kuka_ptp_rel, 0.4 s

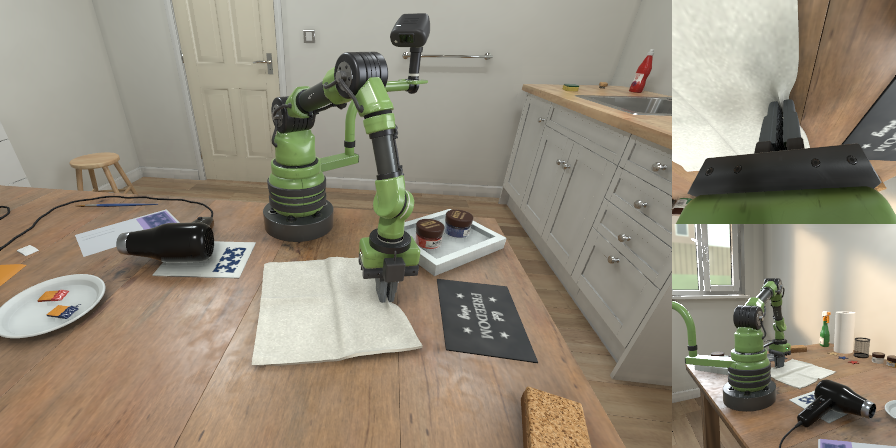R joints 3 63 96 -6 25 21, 337 -20 17, 0 0 -100, 51 86 0, 4. Camera 669 -383 424, -70 53 -48, 60 80 0

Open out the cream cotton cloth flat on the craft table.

PTP_REL {A1 0.37, A2 -0.32, A3 0.68, A4 0.10, A5 -0.42, A6 -0.26}
GRIP(3.7)
